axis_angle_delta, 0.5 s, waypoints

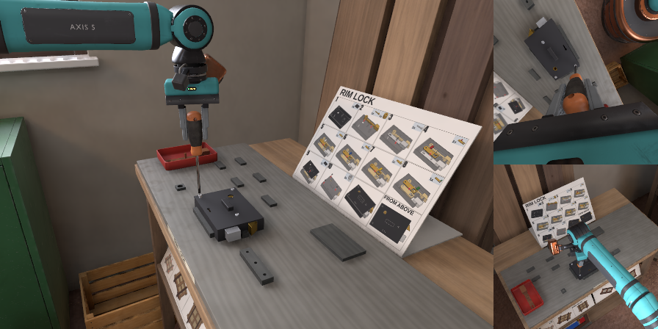R 662 33 214, 1 0 -100, -96 28 -1, 33. Camera 464 -708 478, 37 84 -41, 92 -40 0

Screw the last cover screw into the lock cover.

position: 0.2 -0.1 0.0; rotation: 0.00 0.00 1.00 65.4; gripper: 2.3
